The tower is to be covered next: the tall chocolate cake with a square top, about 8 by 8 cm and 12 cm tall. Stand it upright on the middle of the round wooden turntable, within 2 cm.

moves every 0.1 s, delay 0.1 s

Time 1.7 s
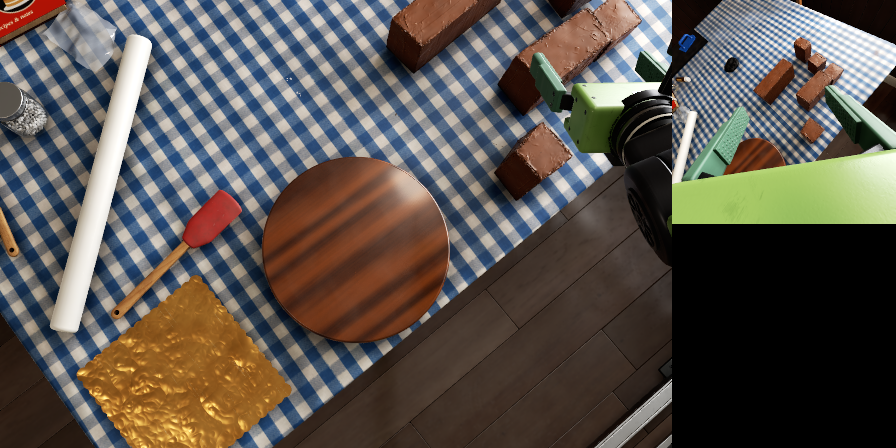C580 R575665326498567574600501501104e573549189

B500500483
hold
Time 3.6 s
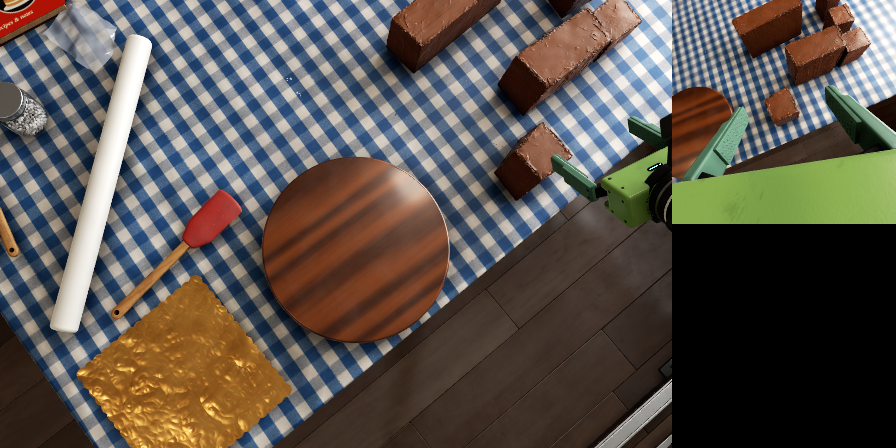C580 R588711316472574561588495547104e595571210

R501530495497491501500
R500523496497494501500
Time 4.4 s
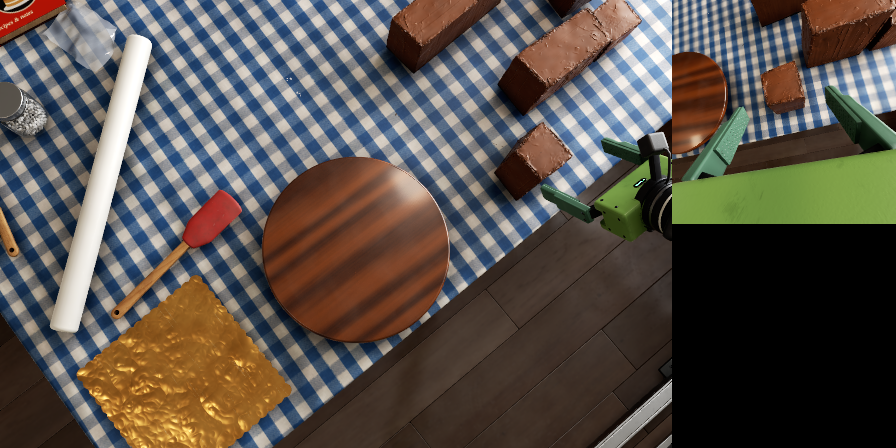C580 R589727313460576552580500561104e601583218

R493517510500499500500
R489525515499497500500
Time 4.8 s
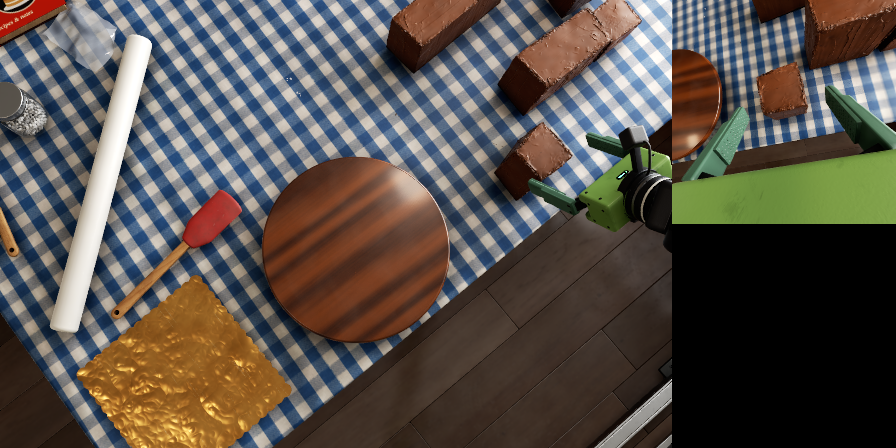C580 R585735318459576550578500563104e600589222

R487529516500498500500
R488524514
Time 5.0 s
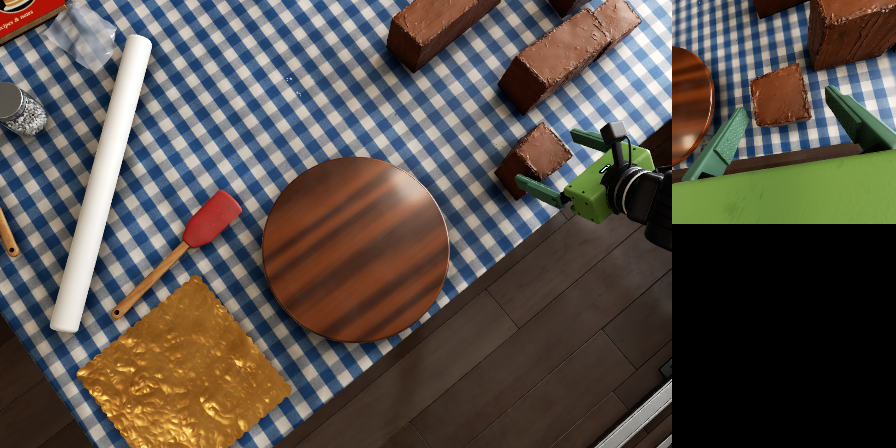C580 R582742322458576550577501564104e599596227

R490521512
R493516509
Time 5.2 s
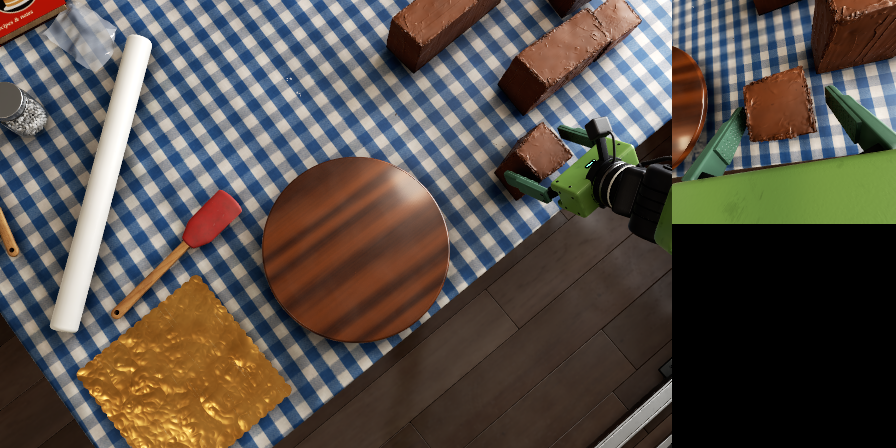C580 R580748325458576549576500565104e597603231

R495512506
R497505504
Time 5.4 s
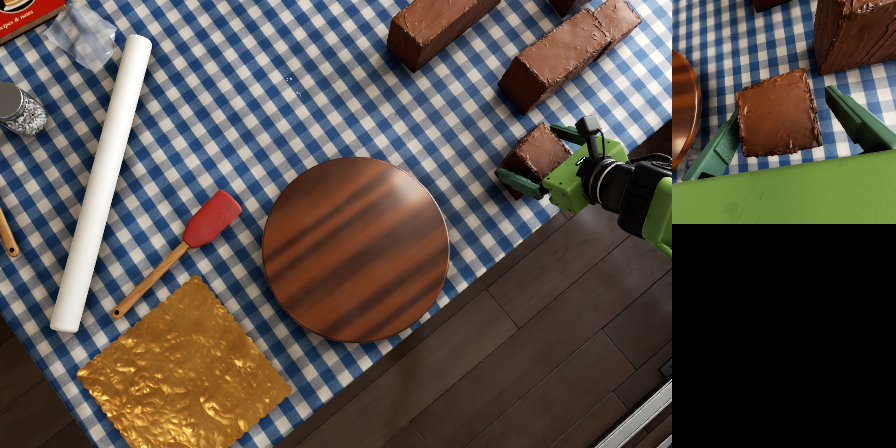C580 R579750327458576549576500565104e596605232

R499502501
hold
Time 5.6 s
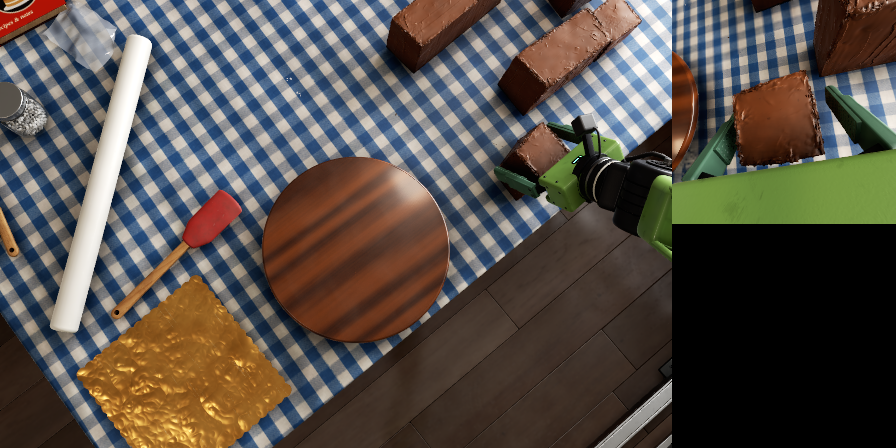C580 R578751327458576549576500565104e596606233

R500500500500500500460
R500500500500500500460
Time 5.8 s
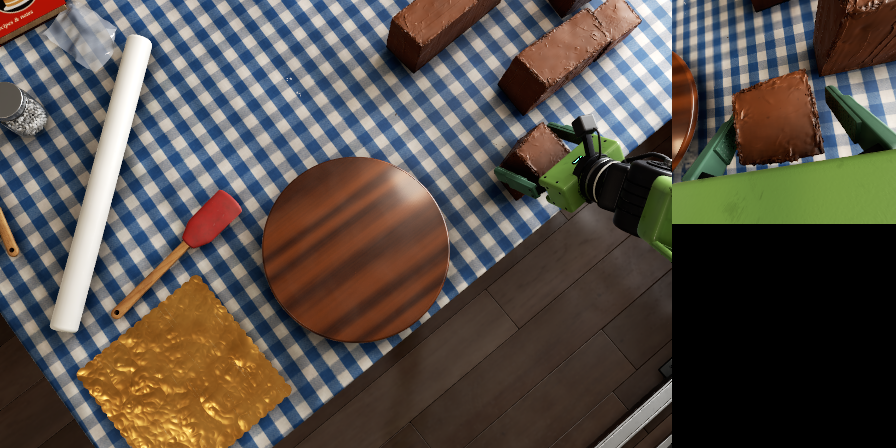C580 R578751327458576549576500564104e596606233

R500500500500500500460
R500500500500500500469
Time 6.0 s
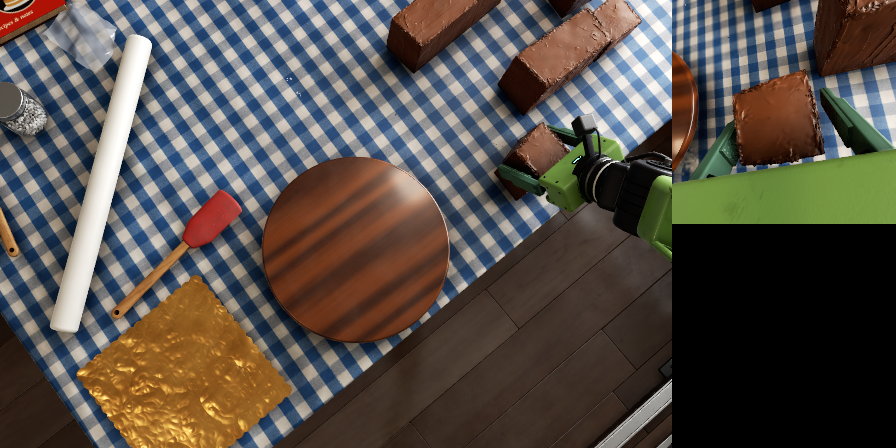C580 R578751327458576549576500564084e596606233

hold
hold
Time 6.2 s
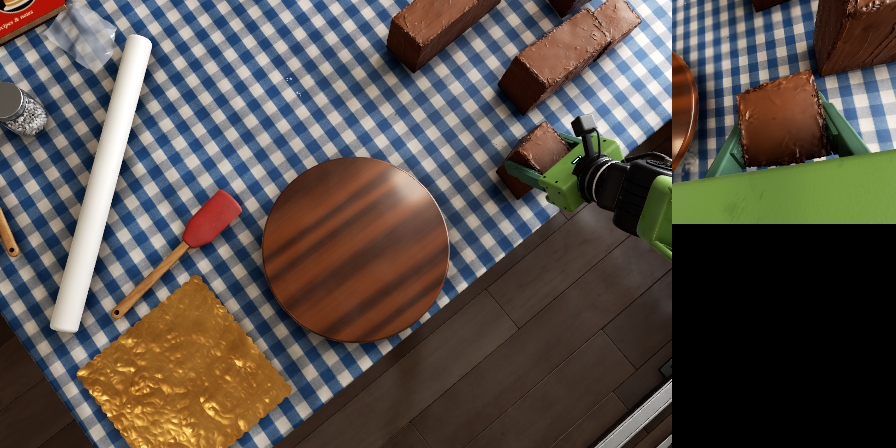C580 R578751327458576549576500565068e596606233

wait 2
R500492499
R499484499
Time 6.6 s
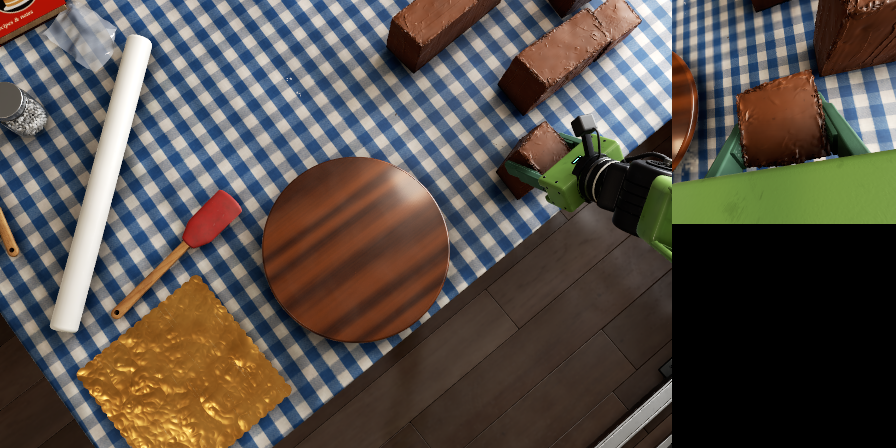C580 R578751327458576549576500564068e596606232

R497474498
R495469498
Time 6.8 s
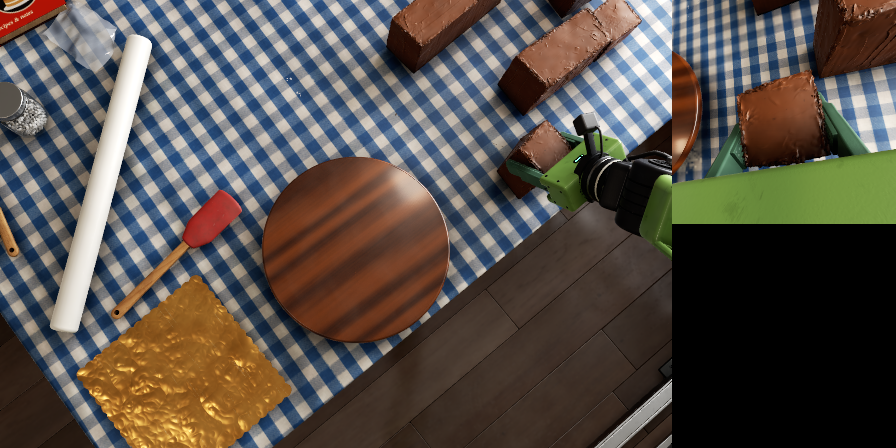C580 R578747327458576549577500564068e595602231

R492469496500500500490
R489473494
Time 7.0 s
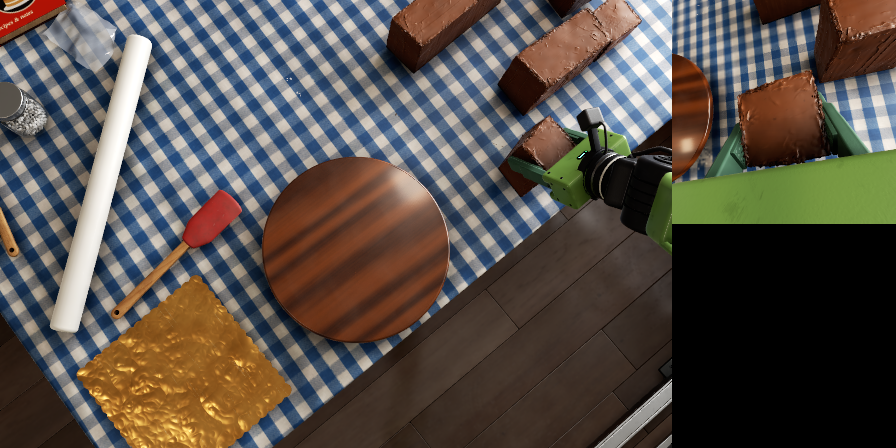C580 R577742327458576550577500564068e594599229

R487480494
R489486495
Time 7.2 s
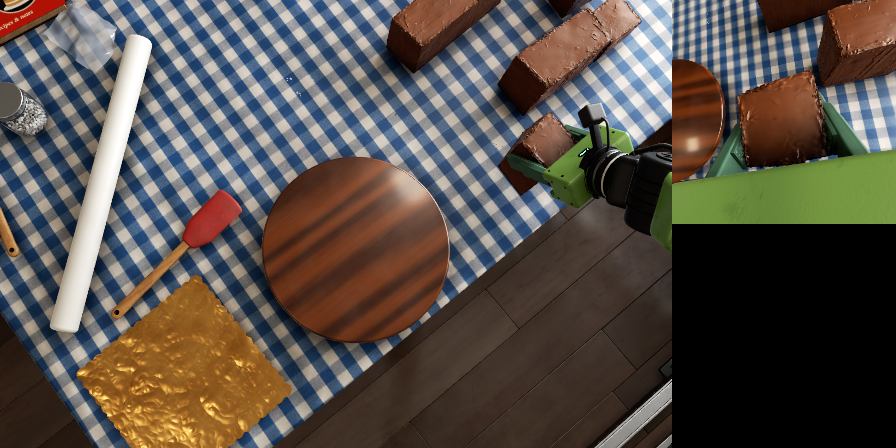C580 R574735325458576550577500564067e592592226

R494494497
R498498499
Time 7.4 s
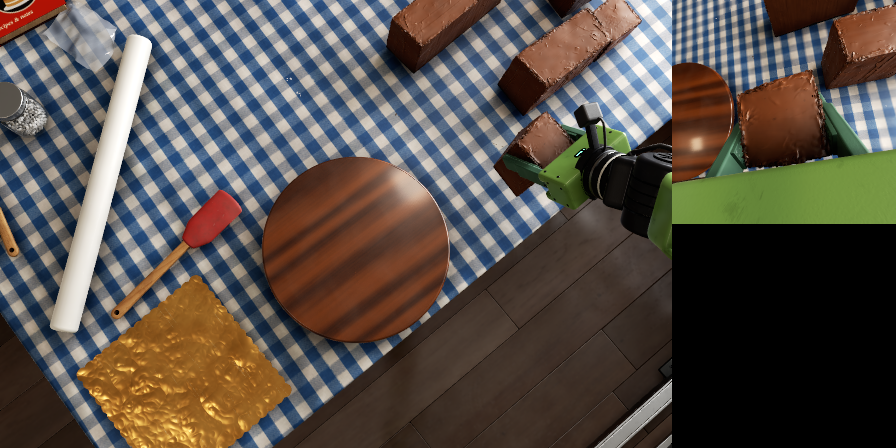C580 R572733324458576550577500564067e591591225

hold
hold
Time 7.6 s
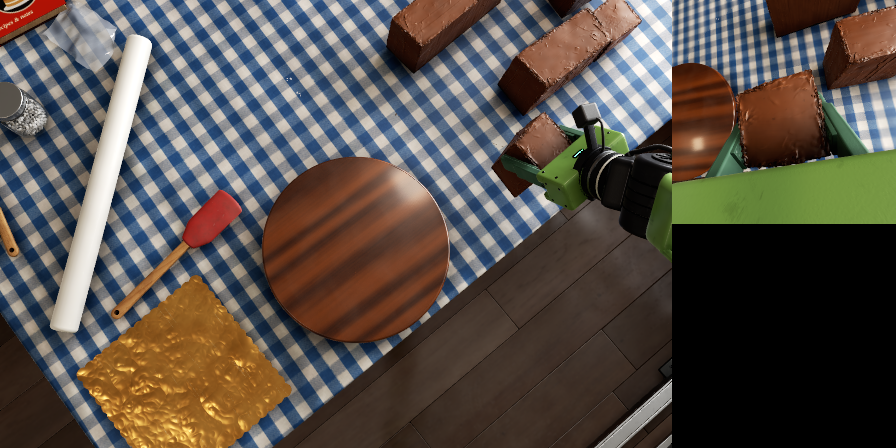C580 R572733324458576549576500564067e591591225

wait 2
R490497495
R479495490
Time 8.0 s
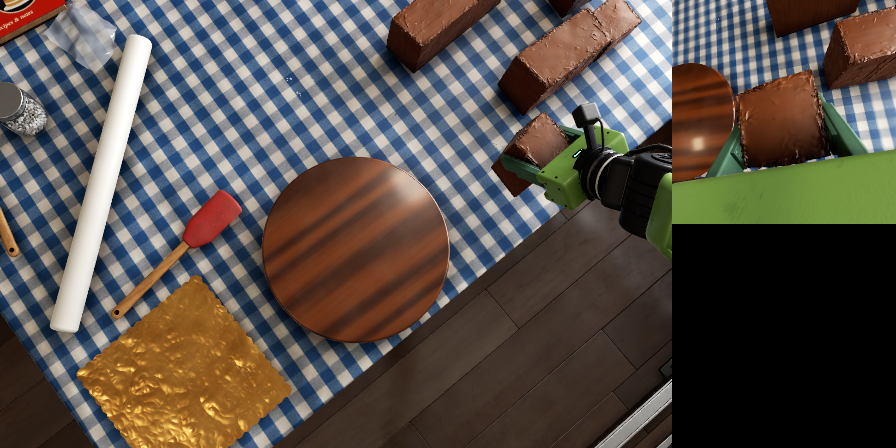C580 R571733324458576549576500564067e590591225

R468493485
R463493482
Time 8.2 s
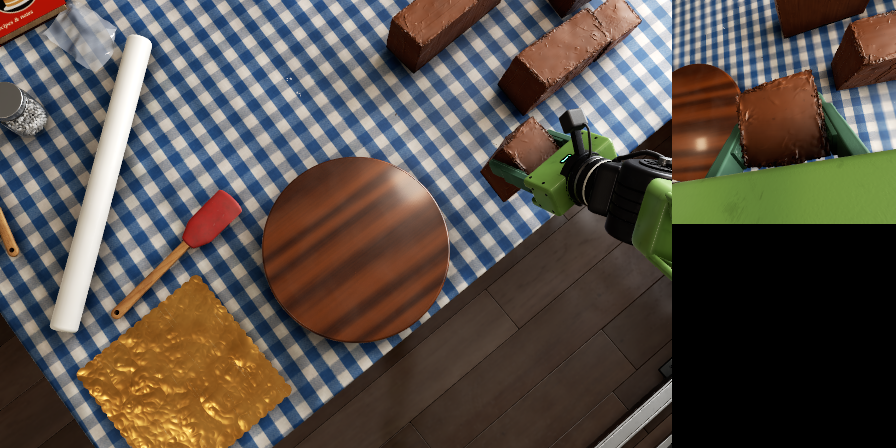C580 R565731321458576550577500564067e588589224

R457495479
R455495479
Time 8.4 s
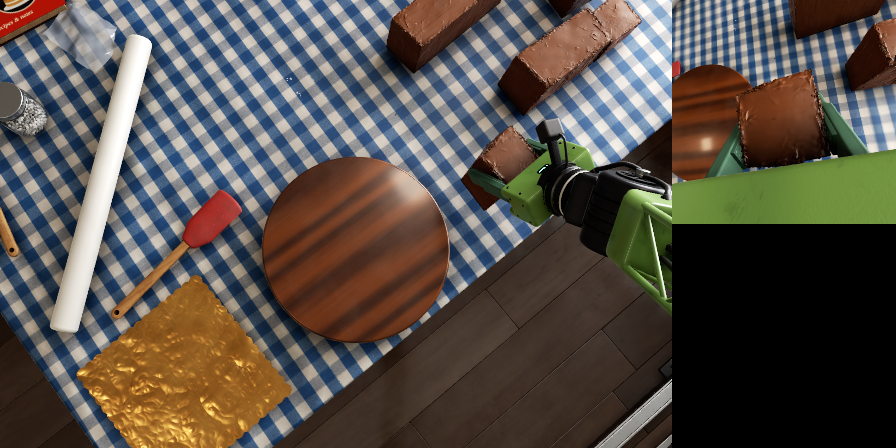C580 R557730317458576550577500564067e582586223

R454496478
R454497478
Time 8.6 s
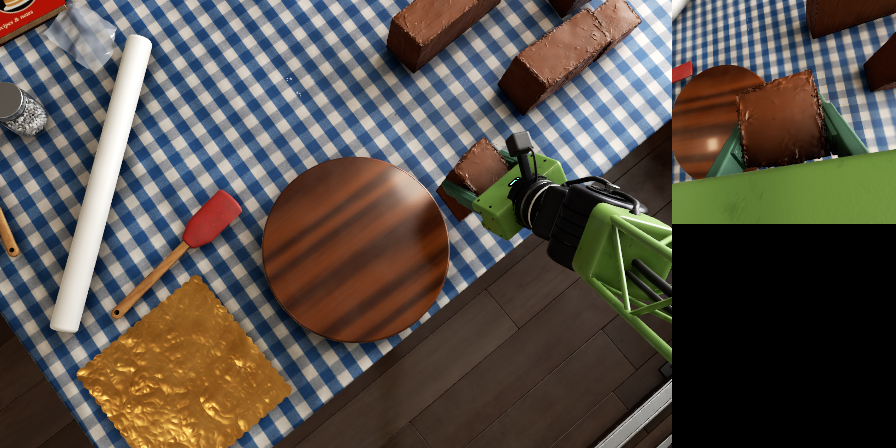C580 R547729313458576550577500564067e575583221

R453499478
R454499478
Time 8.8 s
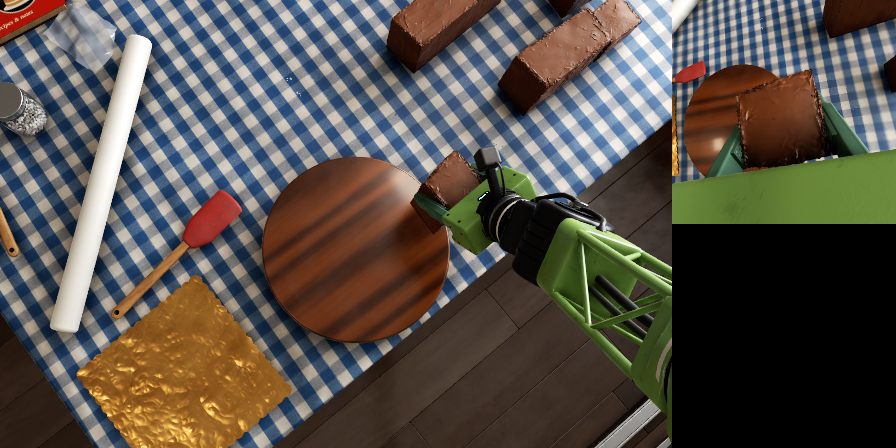C580 R537729308458576550577500564067e568581219

R457501480
R460504481
